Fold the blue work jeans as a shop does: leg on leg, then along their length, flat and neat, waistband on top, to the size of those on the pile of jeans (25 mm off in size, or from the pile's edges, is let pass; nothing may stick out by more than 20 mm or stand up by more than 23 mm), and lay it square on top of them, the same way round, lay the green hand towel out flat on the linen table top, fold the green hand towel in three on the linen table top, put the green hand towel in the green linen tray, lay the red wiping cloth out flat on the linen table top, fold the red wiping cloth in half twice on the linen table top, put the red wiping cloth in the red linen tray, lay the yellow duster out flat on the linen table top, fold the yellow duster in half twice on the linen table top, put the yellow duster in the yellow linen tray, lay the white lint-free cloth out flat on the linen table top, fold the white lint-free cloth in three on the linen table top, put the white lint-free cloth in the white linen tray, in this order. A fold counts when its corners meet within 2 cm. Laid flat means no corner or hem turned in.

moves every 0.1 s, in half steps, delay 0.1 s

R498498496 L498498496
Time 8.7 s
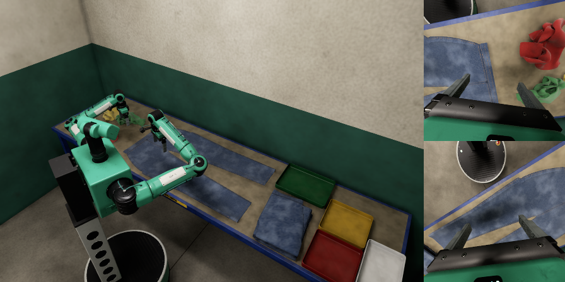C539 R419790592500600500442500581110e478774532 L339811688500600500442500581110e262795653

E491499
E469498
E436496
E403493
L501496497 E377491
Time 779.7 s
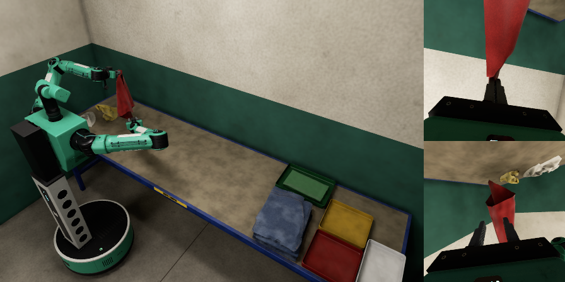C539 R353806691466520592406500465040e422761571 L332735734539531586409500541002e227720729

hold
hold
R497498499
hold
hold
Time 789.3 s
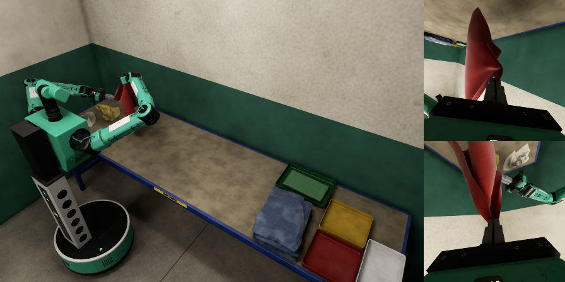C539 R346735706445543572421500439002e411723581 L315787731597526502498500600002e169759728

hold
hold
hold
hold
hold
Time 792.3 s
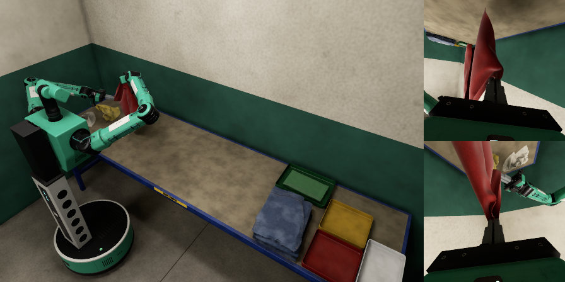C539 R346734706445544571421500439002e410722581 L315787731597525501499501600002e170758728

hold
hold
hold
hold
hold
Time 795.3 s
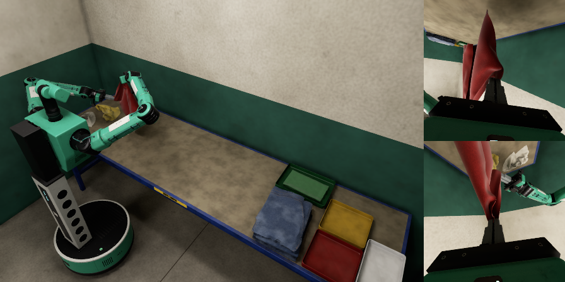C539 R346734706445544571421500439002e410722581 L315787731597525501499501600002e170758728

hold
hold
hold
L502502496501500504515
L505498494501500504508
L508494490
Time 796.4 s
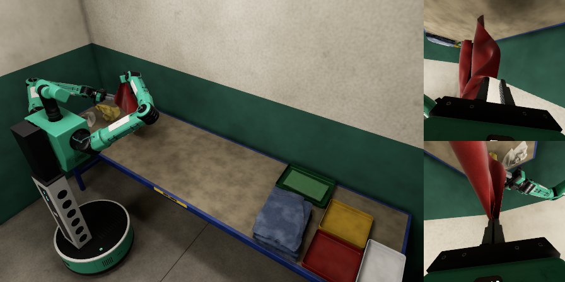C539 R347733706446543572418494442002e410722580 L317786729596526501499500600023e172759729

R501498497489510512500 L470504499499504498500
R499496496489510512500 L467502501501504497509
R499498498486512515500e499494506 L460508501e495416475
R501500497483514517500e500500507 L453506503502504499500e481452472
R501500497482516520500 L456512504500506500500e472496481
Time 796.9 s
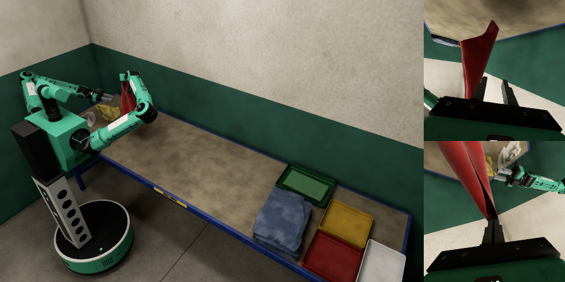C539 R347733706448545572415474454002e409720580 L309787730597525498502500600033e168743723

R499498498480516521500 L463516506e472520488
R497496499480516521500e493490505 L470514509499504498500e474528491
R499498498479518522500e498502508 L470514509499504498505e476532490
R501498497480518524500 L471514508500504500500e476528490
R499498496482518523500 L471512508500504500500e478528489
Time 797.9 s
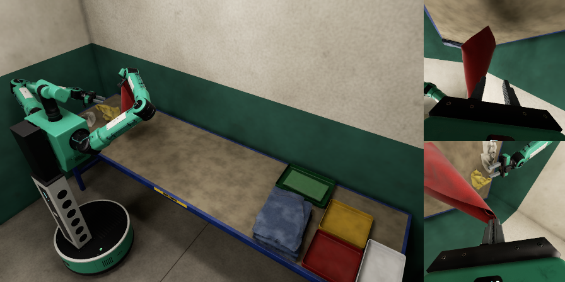C539 R347734706451552570427432499002e406715581 L291795734597523491510500600038e152755714

R499498496480518524500e501504509 L470512506499504498500e481528486
R499498496480518524500e501502509 L472512505e483528485
R499500496480516521500e500500510 L470512506500504500500e484526487
R499498496480516521500e497498509 L470510506502504499500e485524486
R501498497479518522500e498500508 L470512506502504499505e486522487
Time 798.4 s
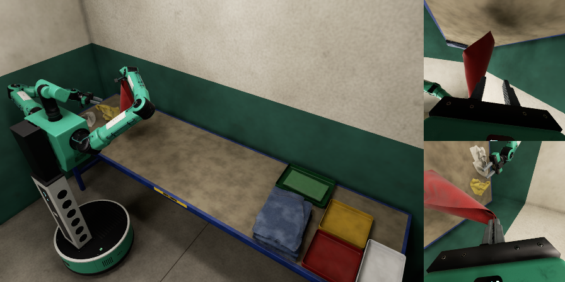C539 R347734706451555568444421524002e406714582 L283799737597522487513501599038e147763710

R501498497479518522500 L470512506e488520486
R499498496482516523500e498502508 L472512505499504498500e489516488
R499498496489512515500e503506508 L480506502499504498497
Re502504506 L493502500
R502498496498500501500
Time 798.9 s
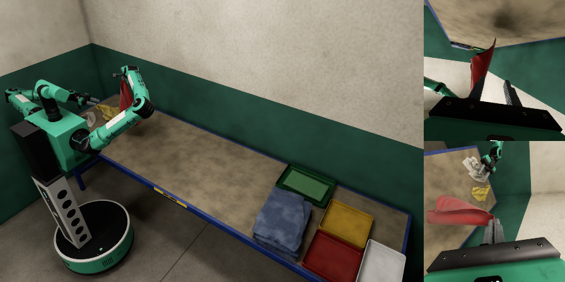C539 R346734706450557565465418545002e405714583 L275803739596521484516501599040e143768706

R501498494
hold
hold
hold
hold
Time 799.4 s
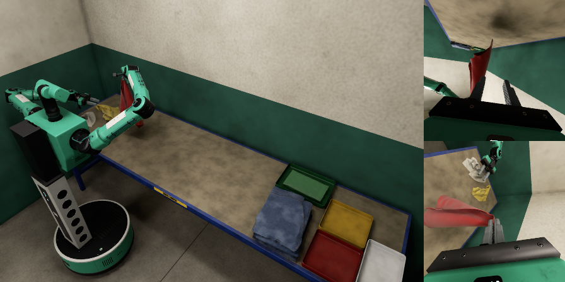C539 R346734706450558565465418546002e405714583 L275803740596521484517501599040e143768706

hold
R502498496 L502496496
L504494495
R501498494
hold
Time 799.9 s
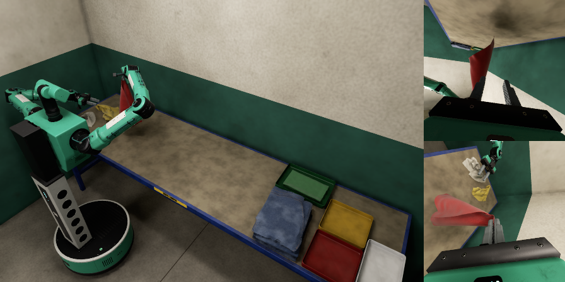C539 R347734706450558565465418546002e405714583 L276802739596521484517501599040e143768706

hold
hold
hold
hold
hold
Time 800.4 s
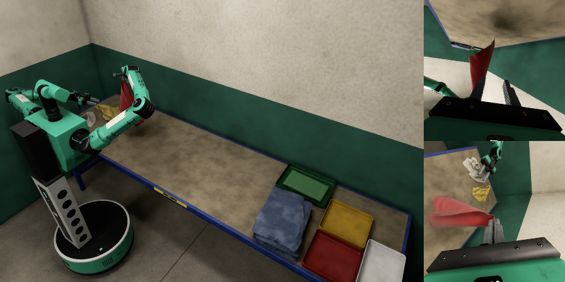C539 R347734706450558565465418546002e405714583 L276802739596521484517501599040e143768706

hold
hold
hold
hold
hold
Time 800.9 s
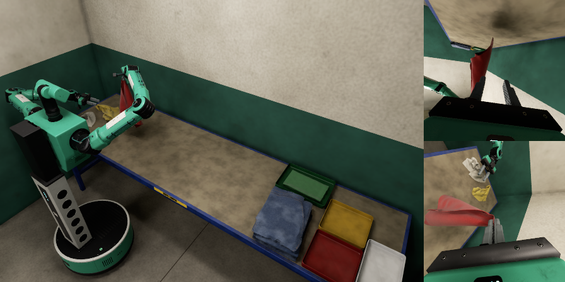C539 R347734706450558565465418546002e405714583 L276802739596521484517501599040e143768706

hold
hold
hold
hold
hold
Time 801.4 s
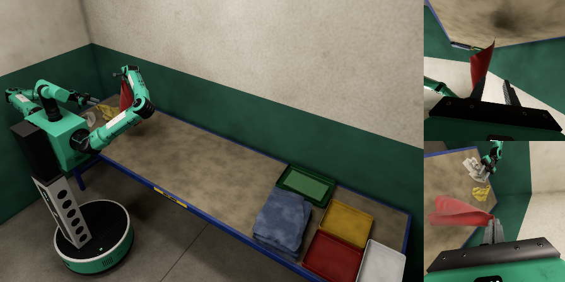C539 R347734706450558565465418546002e405714583 L276802739596521484517501599040e143768706

hold
hold
hold
hold
hold
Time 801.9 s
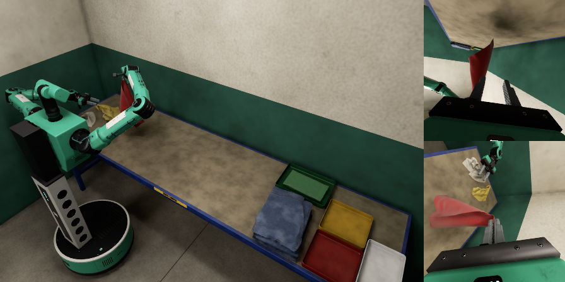C539 R347734706450558565465418546002e405714583 L276802739596521484517501599040e143768706

hold
hold
hold
hold
hold
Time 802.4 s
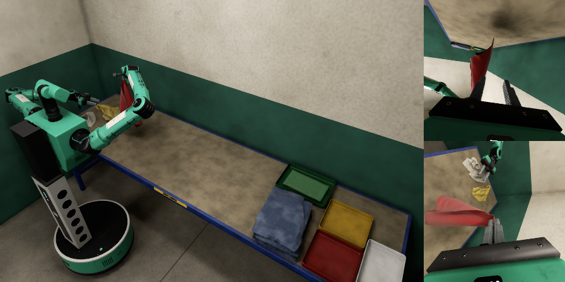C539 R347734706450558565465418546002e405714583 L276802739596521484517501599040e143768706

hold
hold
hold
hold
hold
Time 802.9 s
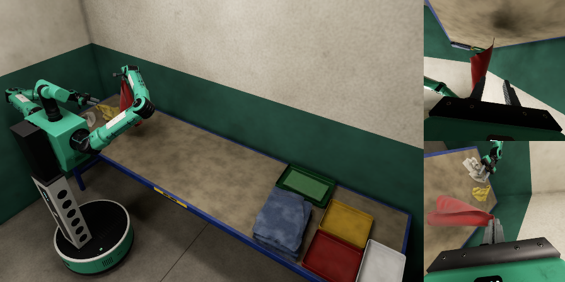C539 R347734706450558565465418546002e405714583 L276802739596521484517501599040e143768706

hold
hold
hold
hold
hold
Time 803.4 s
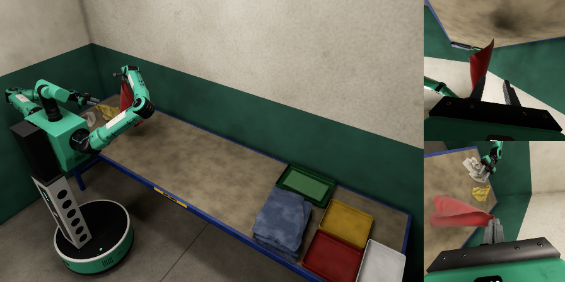C539 R347734706450558565465418546002e405714583 L276802739596521484517501599040e143768706

R504500502500506500500 L508500490500496500500
R506500505497512499500 L515500483500492500500
R508500509496518498500 L521500478501488502500
R510502510496520498500 L526498475501486502500
R511502512494522499500e490484502 L528498473500486500500e507504507
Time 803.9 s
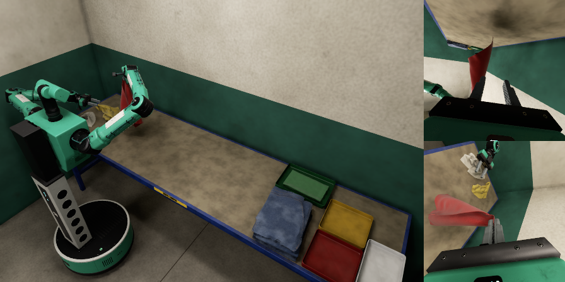C539 R347734707454559567467419549002e403711583 L278803737597521487513501599040e143768706

R512502514494522499500e469462504 L528500473500486500500
R513502515494522499500 L531502474502486499500
R511498512496522498500 L529498475502486499500
R508500509496520498500 L523498477500486500500
R508500509496516498500e484484511 L521498481500488500500
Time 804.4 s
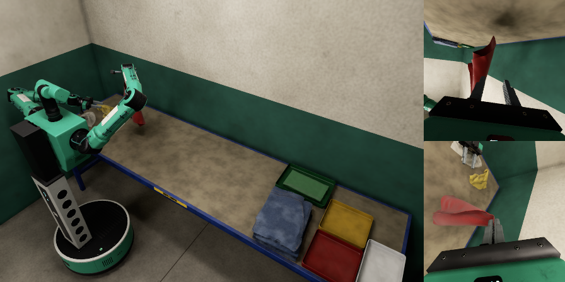C539 R351735712470563572478422559002e395702583 L287803731598521502498500600040e145768709

R507500507497514499500e490494514 L519500482500490500500
R507502507497514499500e486488512 L519500482500492500500
R506500505497514499500 L519500482501492502500
R506500505496514498500 L517498483500492500500
R507500507496516498500e479484515 L521498481502488499500
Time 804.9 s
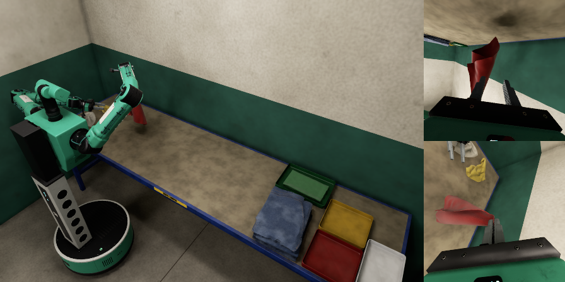C539 R352736715480565573485424564002e390697585 L292804727597521510490500599040e148773711

R510500510496520498500e481488518 L528502478502486499500e526538521
R511502512496522498500e484492523 L531500478500486500500e533538526
R511502512496522498500e484492526 L530500477500486500500e537534528
R511502512494522499500e478488525 L530500477500486500500
R510502510494522499500e477490526 L531500478500486500500
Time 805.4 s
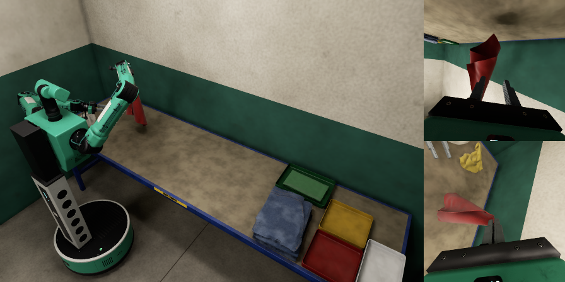C539 R355736719496569572496427569002e385693590 L299804721595521522477500597040e155782717

R508500512497522499500e484496526 L531500481500486500500
R508502512496522501500e483496529 L532500483500484500500
R511502512496522501500e484496530 L534500482502484499500
R510502510497522502500e489502530 L534500482502486499500
R508502512497522502500e486500529 L534500482501486502500
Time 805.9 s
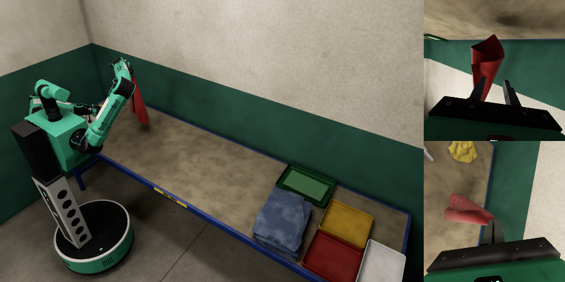C539 R357737722509572569509431571002e380691596 L307805718592521534465500594040e169791725

R510500510495522503500e477496530 L534498482501486502500
R508500512496522501500 L535498483500486500500
R507500510496522501500 L533500484500486500500
R507500510497522502500 L532500483500486500500
R507502510497520502500 L532500483500486500500
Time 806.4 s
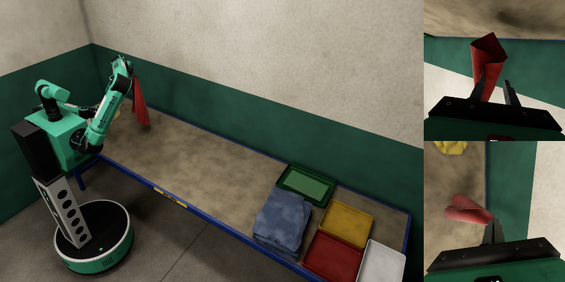C539 R359738727521575563525434571002e373690603 L316805714586521546453500588040e188801731

R507502510496522501500 L532500483500484500500
R507502510496522501500 L533500484500484500500e581526505
R505500511497522502500 L533500484500486500500
R507500510497522502500 L533500482502486499500
R508502509497522502500 L534500482500486500500
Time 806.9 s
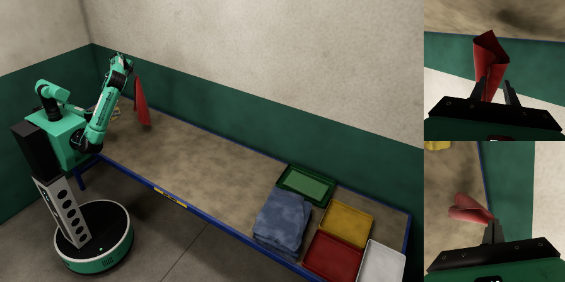C539 R361739731532578553542438566002e366688611 L326805710579521558440500580040e210810732

R507502510497520502500 L532498483500486500500
R506500508496518501500e474506533 L527498486500488500500
R503498505496514501500e477506526 L518498487500490500500
L509498492
L504498495
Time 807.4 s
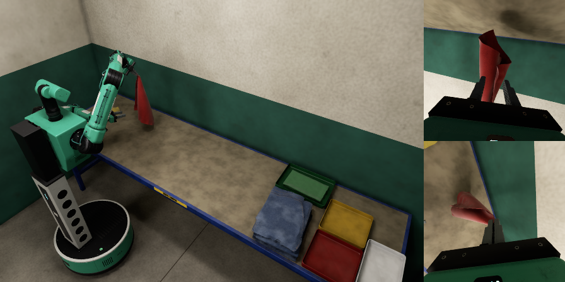C539 R363740734539581544553441561002e359689618 L333806706572521566432500573040e228816730

R501498497
hold
hold
hold
hold
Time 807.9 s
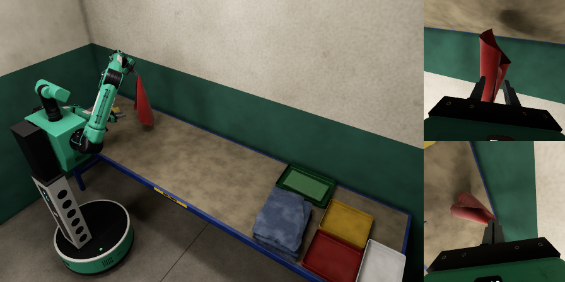C539 R363740734540581543554441560002e359689618 L334806706571521567431500572040e229816730

R499498498 L499500498
hold
hold
hold
hold
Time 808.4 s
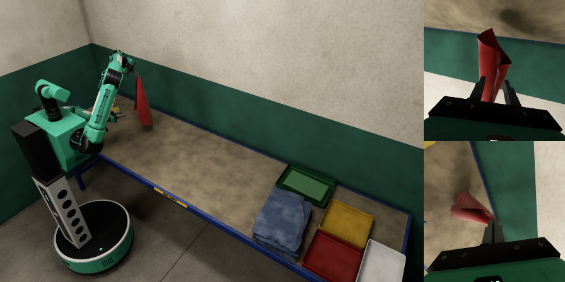C539 R363740734540581543554441560002e359689618 L334806706571521567431500572040e228816730

hold
hold
hold
hold
hold
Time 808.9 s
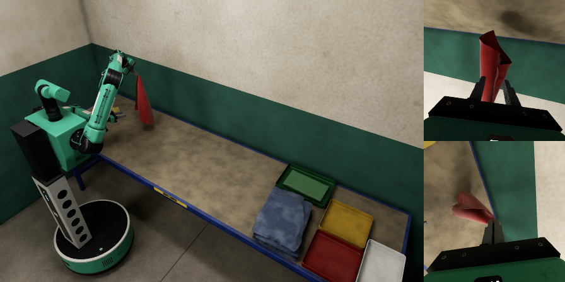C539 R363740734540581544554441560002e359689619 L334806706571521567431500572040e228816730

hold
hold
hold
hold
hold
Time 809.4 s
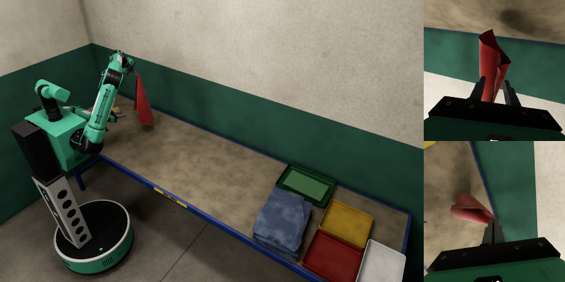C539 R363740734540581544554441560002e359689619 L334806706571521567431500572040e228816730

hold
hold
hold
hold
hold
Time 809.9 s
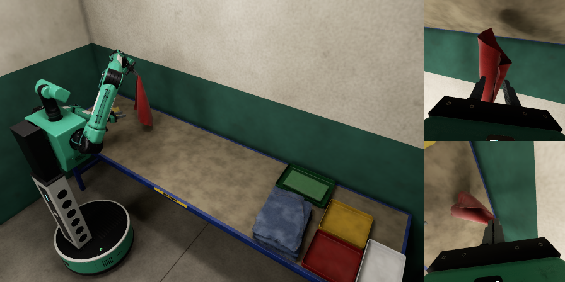C539 R363740734540581544554441560002e359689618 L334806706571521567431500572040e228816730

hold
hold
hold
hold
hold
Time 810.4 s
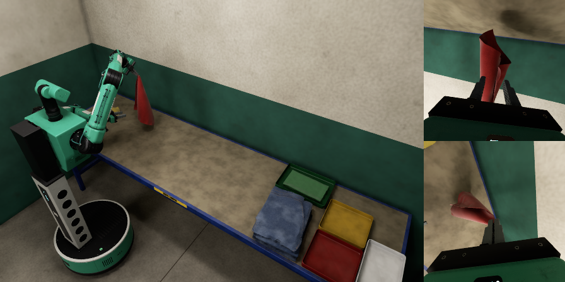C539 R363740734540581544554441560002e359689619 L334806706571521567431500572040e228816730

hold
hold
hold
hold
hold
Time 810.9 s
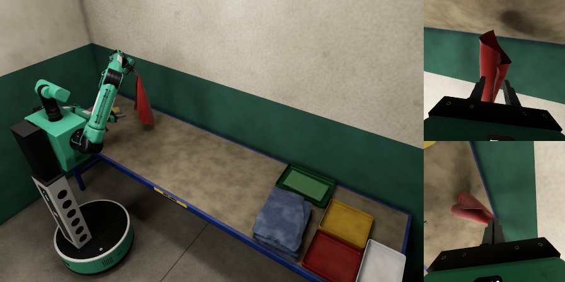C539 R363740734540581544554441560002e359689619 L334806706571521567431500572040e228816730

hold
hold
hold
hold
hold
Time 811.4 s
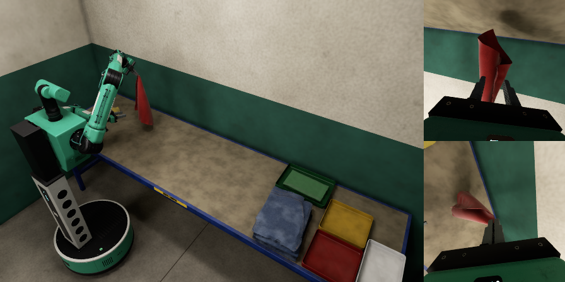C539 R363740734540581544554441560002e359689619 L334806706571521567431500572040e228816730

hold
hold
hold
hold
hold
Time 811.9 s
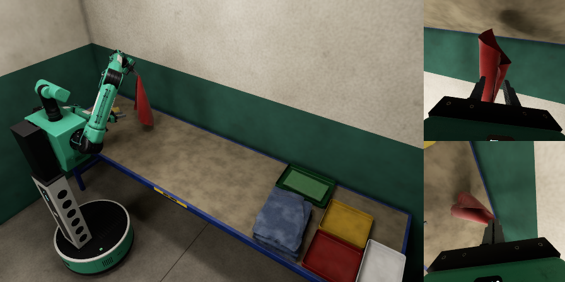C539 R363740734540581543554441560002e359689619 L334806706571521567431500572040e228816730

hold
hold
L500498500501500502503
L502498506501502502500e490488507
L505500514500506500493e478484510
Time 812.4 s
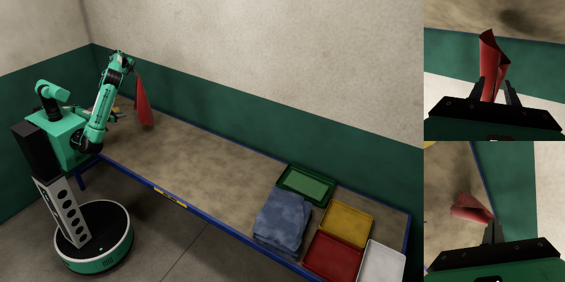C539 R363740734540581544554441560002e359689619 L334806707571521567431499573043e228816730

L506500520498510501500e468482513
R498498497 L507500524498510501497e462480512
L508500529498512501500e461478510
L508502529499512503500e461480510
L508500529499512503500e462480509
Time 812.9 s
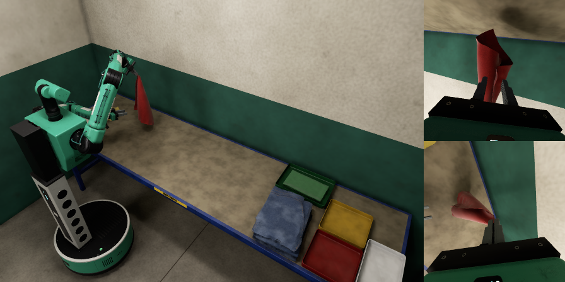C539 R363740734540581543554441560002e359689618 L336807714576523560438500578032e221811732

L509498528498512501495e464478508
L508500526498512501500e466478507
L508502526499512503497e469480507
L511502526499512503500e473480507
L513504525498512501500e480482506
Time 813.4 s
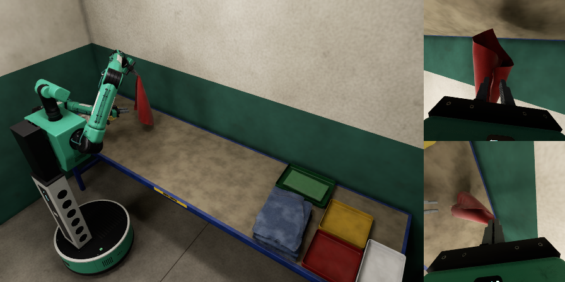C539 R363740734540581543554441560002e359689618 L338807722582525551447499585024e212805734

L519504524498510501500
L522506521
L526504516
L526506513500500500503
L527506515
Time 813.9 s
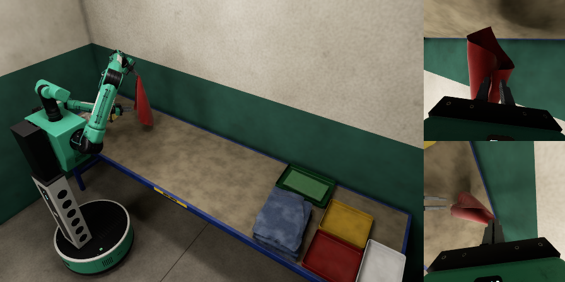C539 R363740734540581543554441560002e359690618 L344809728585526547452500588024e211803735

L528506512500500500497
L523504508
L516502506
L508500502
hold
